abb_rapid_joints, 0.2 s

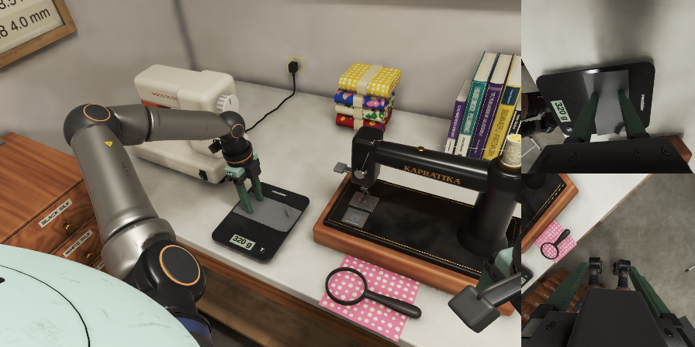R joints 107 -1 -68 70 99 -115 76, 409 37 1030, 0 0 -100, 0 -100 0, 80. L joints 40 119 -71 99 117 -60 -72, 218 591 784, 7 -8 -99, 74 68 -1, 36. Torso joints 214. Camera 178 -86 1468, 8 75 -66, 97 -22 -14
T_ROB_R: MoveAbsJ [106.8,-1.3,-68.2,69.6,99.4,-115.4,76.3], vmax, fine, tool0;
T_ROB_R: g_MoveTo 80.0;
T_ROB_L: MoveAbsJ [40.0,118.9,-71.4,98.6,117.0,-59.6,-72.4], vmax, fine, tool0;
T_ROB_L: g_MoveTo 36.4;
Set_torso [214.0];

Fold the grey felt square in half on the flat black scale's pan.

T_ROB_R: MoveAbsJ [106.9,-1.3,-68.2,69.5,99.4,-115.4,76.3], vmax, fine, tool0;
T_ROB_L: MoveAbsJ [39.9,118.9,-71.1,98.4,117.0,-60.1,-72.3], vmax, fine, tool0;
T_ROB_L: g_MoveTo 36.3;
